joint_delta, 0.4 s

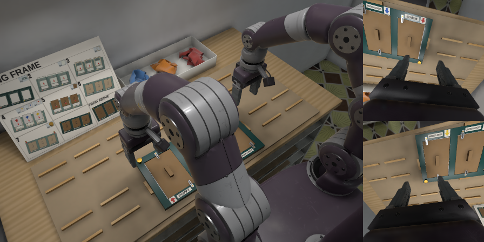R joints -1 1 29 98 0 53 0, 404 -185 174, -1 0 -100, -2 100 0, 70. L joints 2 8 13 111 0 49 -1, 397 201 173, -1 0 -100, -2 100 0, 70. Torso joints 656. Base. Camera -20 348 849, 53 -35 -78, -57 -82 -2

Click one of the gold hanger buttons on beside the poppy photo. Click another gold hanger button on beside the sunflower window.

done
